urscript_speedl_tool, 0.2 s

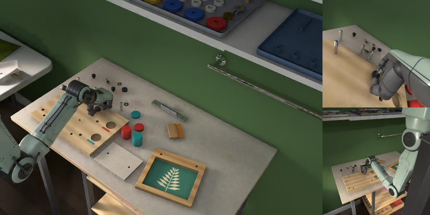R -218 1120 1139, -5 100 8, 60 -4 80, 10, tips 22 35 128, 23 76 130, 8 52 82, -13 49 73. Base. Camera 1148, 4 69 72, 100 -5 0

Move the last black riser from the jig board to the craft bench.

speedl(in_tool([0.008, -0.001, -0.099, 0.00, 0.00, 0.00]), a=5)
rq_move(255)
set_thumb([0.000, -0.005, 0.003])
set_index([-0.002, 0.005, 0.002])
set_middle([0.000, 0.000, -0.007])
set_ring([0.000, 0.005, -0.014])
set_base([0.000, 0.000, 0.00])
